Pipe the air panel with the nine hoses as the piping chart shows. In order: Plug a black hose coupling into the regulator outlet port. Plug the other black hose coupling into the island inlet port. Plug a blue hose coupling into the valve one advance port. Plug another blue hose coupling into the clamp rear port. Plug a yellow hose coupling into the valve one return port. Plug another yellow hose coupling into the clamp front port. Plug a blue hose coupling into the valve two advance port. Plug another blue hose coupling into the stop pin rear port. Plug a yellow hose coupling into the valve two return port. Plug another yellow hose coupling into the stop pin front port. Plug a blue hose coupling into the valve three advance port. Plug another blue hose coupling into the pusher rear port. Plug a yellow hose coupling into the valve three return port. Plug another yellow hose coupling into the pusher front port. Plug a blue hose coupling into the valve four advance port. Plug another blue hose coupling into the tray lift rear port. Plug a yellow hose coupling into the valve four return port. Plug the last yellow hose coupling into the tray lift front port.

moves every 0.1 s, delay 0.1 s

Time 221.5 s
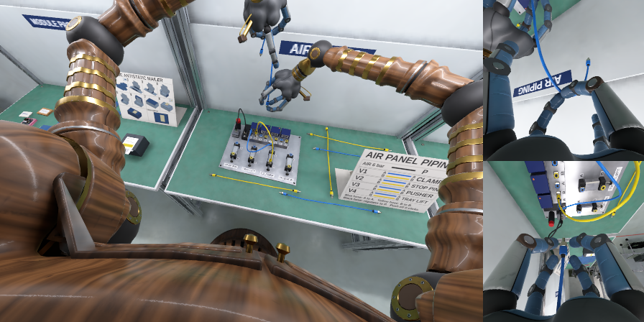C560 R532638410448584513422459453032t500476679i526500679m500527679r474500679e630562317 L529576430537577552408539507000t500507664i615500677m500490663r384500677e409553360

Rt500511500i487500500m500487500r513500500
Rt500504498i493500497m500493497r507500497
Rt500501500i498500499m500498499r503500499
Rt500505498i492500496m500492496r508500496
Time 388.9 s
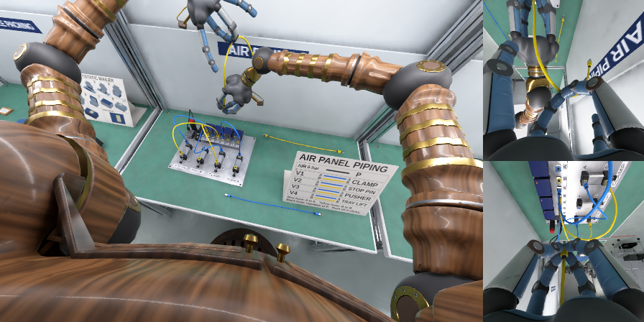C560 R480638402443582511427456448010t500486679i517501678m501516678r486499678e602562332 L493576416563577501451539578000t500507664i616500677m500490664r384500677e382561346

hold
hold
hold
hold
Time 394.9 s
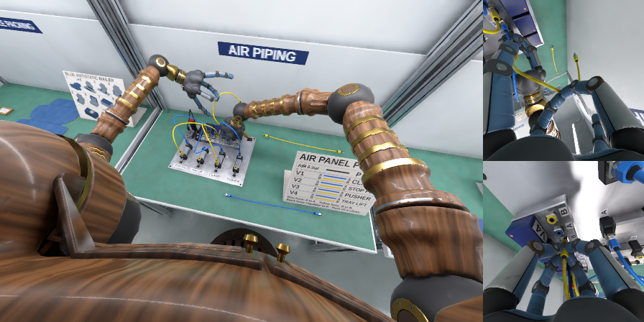C560 R481698404471593523406476478009t500487678i516501678m501515678r487500677e576579337 L471642424579560509477516596000t500507664i616500677m500490664r384500677e375617322

R500511498t500526481i463498472m499462471r535501473e493511499
R500514499e493513498
R501517498t500526482i463498472r535500473
R500515498
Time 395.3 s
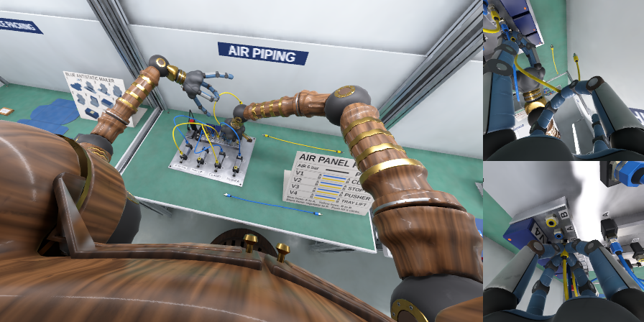C560 R481701405470593523406475478007t500489677i515503677m501516678r487500677e575581338 L471642425579560509477516596000t500507664i616500677m500490664r384500677e375617323

R500512498i464497473
R500507498
R500503498
R500502498
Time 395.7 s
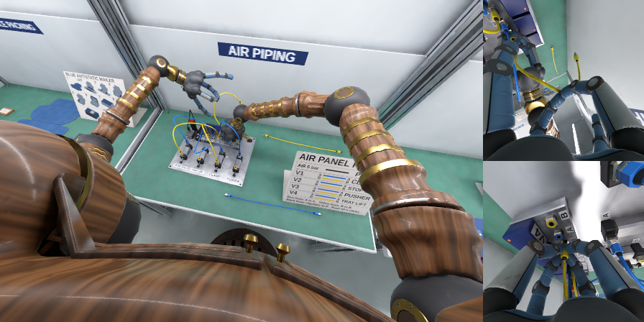C560 R481701404471593523406476478008t500489677i515503677m501516678r487500677e575581337 L471643425579560509477516596000t500507664i616500677m500490664r384500677e376617323

hold
hold
hold
hold
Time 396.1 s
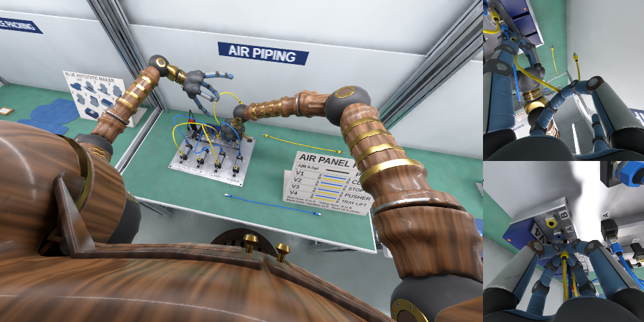C560 R481701404471593523405476478008t500488677i515503677m501516678r487500677e575581337 L471642424579560509477516596000t500507664i616500677m500490664r384500677e375617323

hold
hold
hold
hold
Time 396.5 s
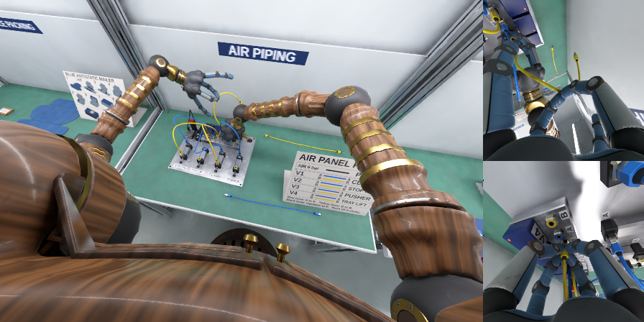C560 R481701404471593523405476478008t500489677i515503677m501516678r487500677e575581337 L471642424579560509477516596000t500507664i616500677m500490664r384500677e375617323

hold
hold
hold
hold
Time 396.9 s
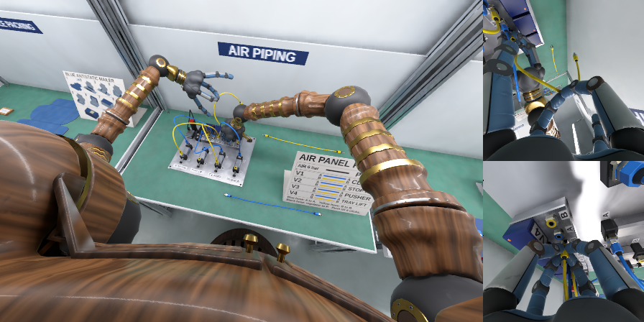C560 R481701404471593523405476478008t500489677i515503677m501516678r487500677e575581337 L471642424579560509477516596000t500507664i616500677m500490664r384500677e375617323

hold
hold
hold
hold
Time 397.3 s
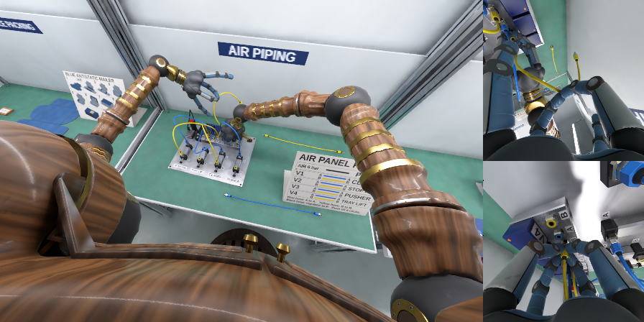C560 R481701404471593523405476478008t500489677i515503677m501516678r487500677e575581337 L471642424579560509477516596000t500507664i616500677m500490664r384500677e375617323

Rt500520487i471498481m499470480r527500481
Rt500507496i489499494m500489494r510500494
Rt500499500i501500500m500501500r499500500
Rt500499500i501500500r499500500
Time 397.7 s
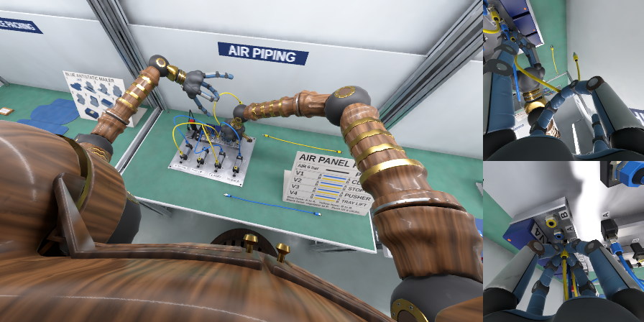C560 R481701404471593523405476478010t500487678i516503677m501517679r486500677e575581337 L471642424579560509477516596000t500507664i616500677m500490664r384500677e375617323

Rt500498500i502500500m500501500r499500500
Rt500498499i503500500m500501499r499500499
Rt500496499i506499501m500503499r497500499
Ri507499502m500504499
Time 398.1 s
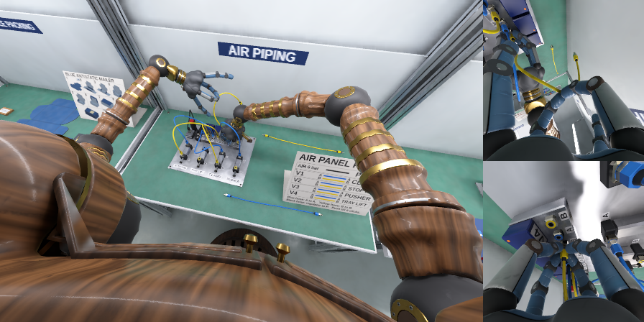C560 R481702404471593523406476478015t500484677i516503675m501519678r484500677e575581337 L471642424579560509477516596000t500507664i616500677m500490664r384500677e375617322

Ri507499503m500502500r497501500
Ri508500503r499500500
Ri509500504m500499501
Rt500501500r501500500
R501499498i509499505
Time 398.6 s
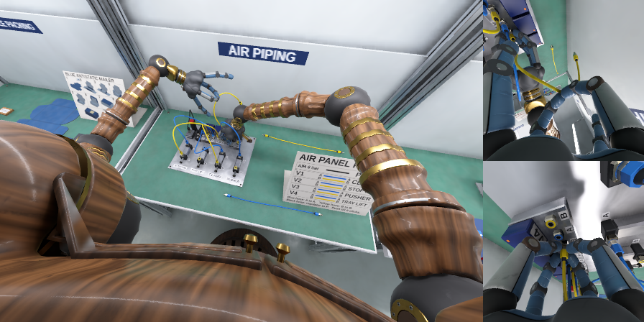C560 R481702404471593523406476478019t500482677i520503676m502520678r481500677e575581337 L471642424579560509477516596000t500507664i616500677m500490664r384500677e375617322

R501493498i499500501
R503487497t500498501i495499500m499500500r499500501
R509483496t500497501i495499499m499501500r498500501e507488501
R514481496t500496501i498498499r497500501
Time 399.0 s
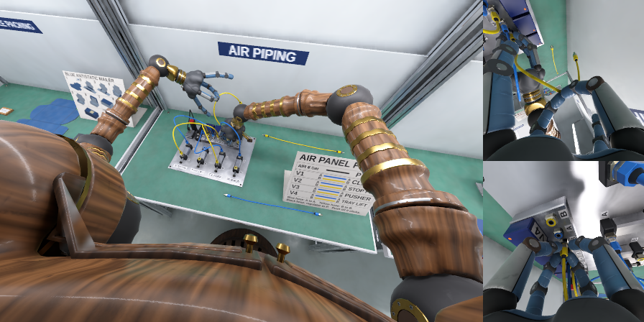C560 R482699403471593523406476478019t500482677i522502679m501520678r482500677e578577337 L471642424579560509477516596000t500507664i616500677m500490664r384500677e375617322

R515484498i500498500m499501500r498500501
R515490499
R509494499t500499501r499500501
Rm498495498
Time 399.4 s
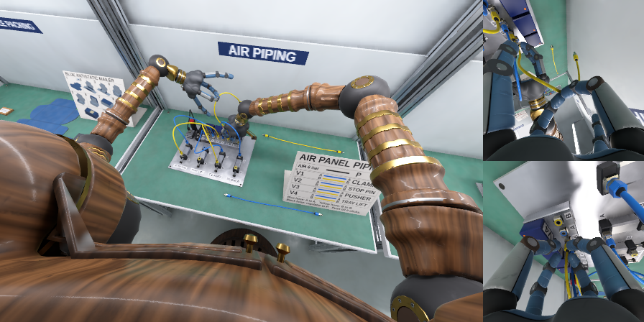C560 R487693403471593523406476478027t500479678i521500678m501525680r479500678e583573337 L471642424579560509477516596000t500507664i616500677m500490664r384500677e375617322

hold
Rm497495498
R503499499t500497500i503500500m497498498r497500500
R512498501500499500500t500492500i509500500m497504498r491500500
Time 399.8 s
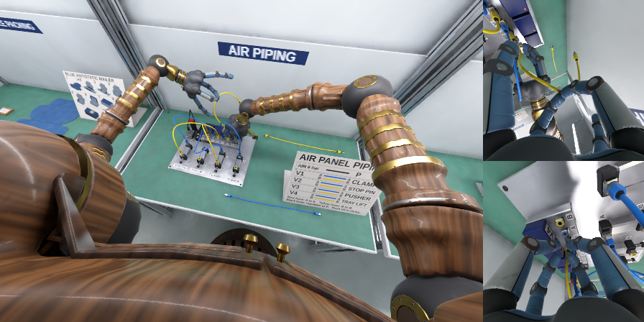C560 R488693403471593523406475478026t500478679i521500679m501524680r478500679e584573337 L471642424579560509477516596000t500507664i616500677m500490664r384500677e375617322

R522496504500497499500t500487500i514500500m498512498r486500500
R534495506500496498500t500486500i515500501m500516500r485500500e518500496 L503498498501502499500
R543494508501495497500t500491500m501512501e522498495 L503497497502504499500
R547493510501494497500e526502493 L504497495503506499500
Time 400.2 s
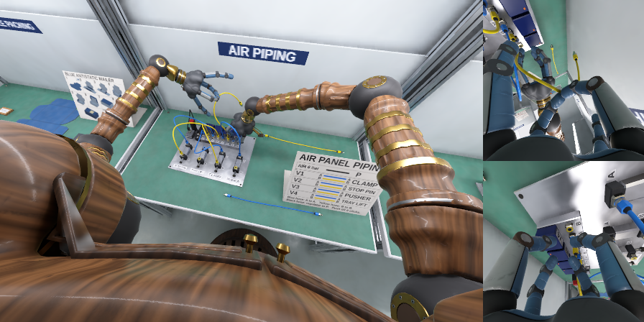C560 R499691406472593522406478473052t500464679i535500679m499535678r465500679e593572335 L471642424580559508479516597000t500507664i616500677m500490664r384500677e376617323

R546492510500493498500i502500500m501502501e527503491 L504496495504507499500
R542488510500493497500e522500492 L505496495503508499500
R535483511501493496500e513497496 L505496495503508499500
R522475512501491496500e504492499 L505496495504508499500
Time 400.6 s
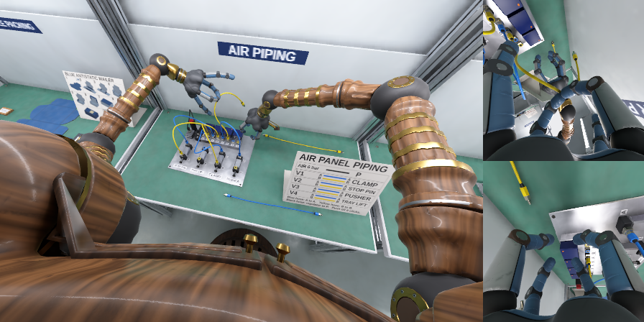C560 R518687411474594520409482463058t500462679i539500679m500539679r461500679e603570332 L473641422581558502490511599000t500507664i616500677m500490664r384500677e377617325

R511467514501490495500 L505496495503508499500
R501460515501490495500 L504497495502507500500
R496456515501489495500e485485506 L503498496502505500500e505498507
R495453515501488494500e481482507 Le503498506
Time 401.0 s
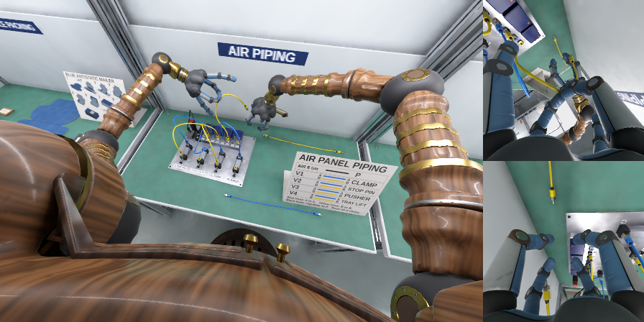C560 R522673418477596518414489449058t500461679i539500679m500539679r461500679e601563332 L474640421582557495501507600000t500507664i616500677m499490664r384500677e379616327

R495455515501489494500e479484506
R495463512501491496500e482490505
R497474508501494497500e486496504
R499486503500497498500e490499502
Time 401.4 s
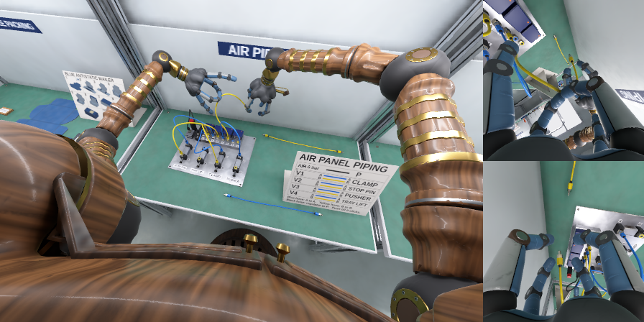C560 R520656424481597516422496437058t500461679i539500679m500539679r461500679e597556334 L475639420582557495502506600000t500507664i616500677m499490664r384500677e379615328

Re492501502
hold
hold
hold
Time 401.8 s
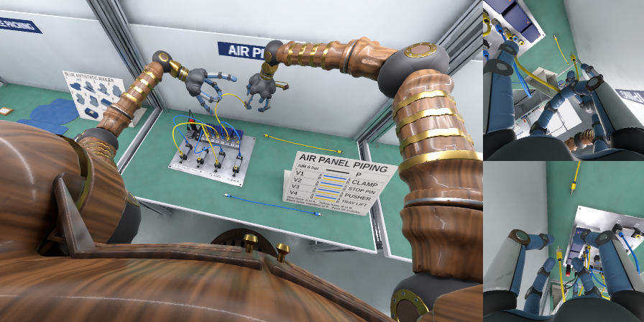C560 R519653425483597516424497435058t500461679i539500679m500539679r461500679e594554334 L475639420582557495502506600000t500507664i616500677m499490664r384500677e379615327

hold
hold
hold
hold
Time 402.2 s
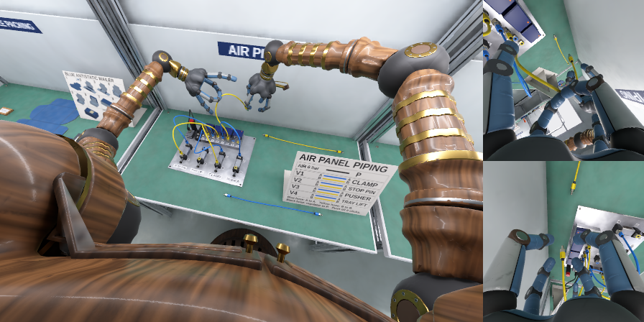C560 R519653425483597516424497435058t500461679i539500679m500539679r461500679e594554334 L475639420582557495502506600000t500507664i616500677m499490664r384500677e379615327

hold
hold
R489503501501500499500t500501500i499500500m500499500
R477508503502500498500t500504498i494500498m500495498r505500498
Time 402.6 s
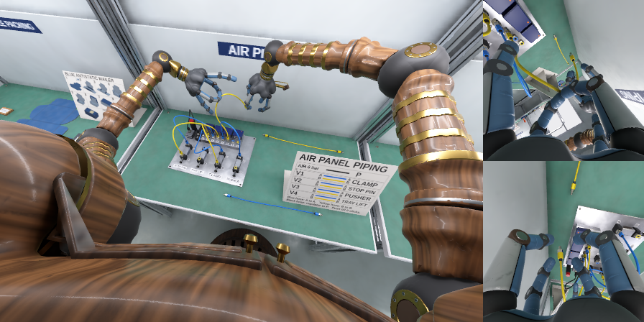C560 R519653425483597516424497435058t500462679i539500679m500539679r461500679e593555335 L475639420582557495502506600000t500507664i616500677m499490664r384500677e379615327

R473510504503500497500t500502500i498500500m500498500r502500500
R478510504t500503499i496500499m500496499r504500499
R485511503t500505498i492500497m500492497r507500497e477511505
R492512501501501500500t500499501i501500501m500501501r500500501 L502498498
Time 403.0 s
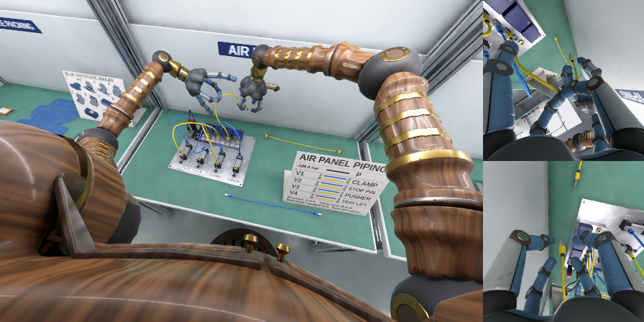C561 R509658427486597518424501435051t500465678i535500678m500535678r464500678e583559337 L475640420582557495502506600000t500507664i616500677m499490664r384500677e380615327

R497506500t500497501i504500501
Rm500505502r496500502
hold
hold
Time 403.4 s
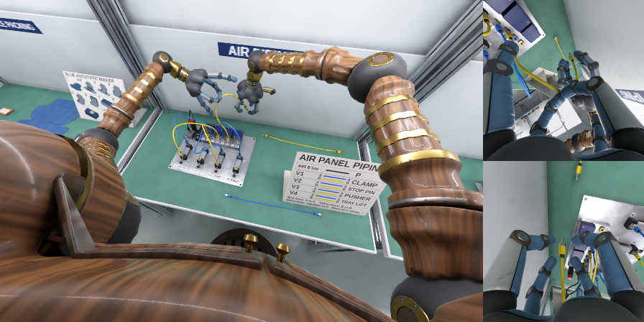C560 R507661428486597519423502436053t500463679i537500679m500536679r464500679e581560337 L475640420582557495502506600000t500507664i616500677m499490664r384500677e379616327

hold
Rt500503500i496500500m500496500r504500500
Rt500509500i491500500m500490500r509500500
Rt500511500i488500500m500488500r512500500
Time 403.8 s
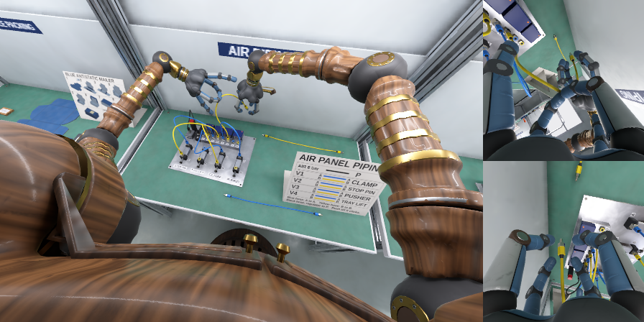C560 R507661428486597519423502436051t500465679i535500679m500535679r465500679e581560337 L475640420582557495502506600000t500507664i616500677m499490664r384500677e379616327

Rt500512500i488500500m500487500r512500500
Rt500512500i487500500m500487500r512500500
Rt500512500i487500500m500488500r512500500
Rt500503498i494500497m500494497r505500497
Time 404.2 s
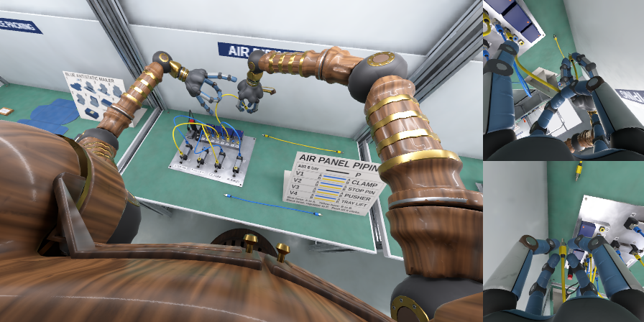C560 R507661428486597519423502436024t500478679i523500679m500522680r477500679e581560337 L475640420582557495502506600000t500507664i616500677m499490664r384500677e379616327

Rt500509495i485500492m500485492r515500492
Rt500514491i478500486m500477486r523500486
Rt500517491i476500486m500476486r525500486
Ri477499486r523501486
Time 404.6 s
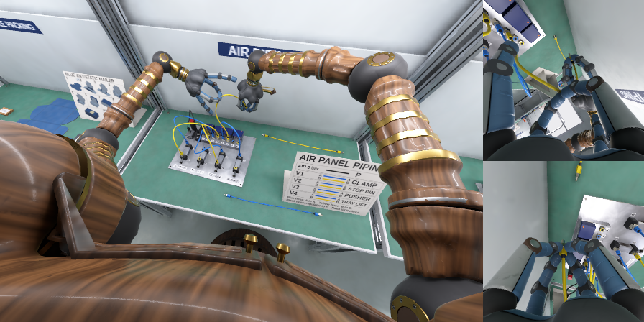C560 R507661428486597519423502436010t500485677i515500677m501514677r485499677e581560337 L475640420582557495502506600000t500507664i616500677m499490664r384500677e379616327

hold
Ri477499485m498478486
Rr522500486
hold
Lt500483483i501500499m501527474r499500499
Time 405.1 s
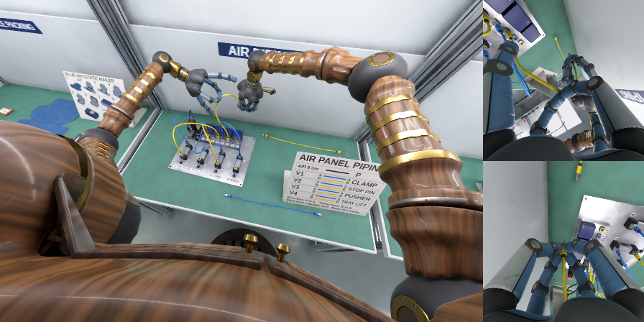C560 R507661428486597519423502436009t500485677i515500678m501513678r486499677e581560337 L475640420582557495502506600000t500507664i616500677m499490664r384500677e379616327

Lt500491489i510500494m501517483r490500495
Lt500504496i523500486m501500494r477500486
Lt500512499i522500486m501490499r478500486
Lt500512500i517500489m501489500r484500489
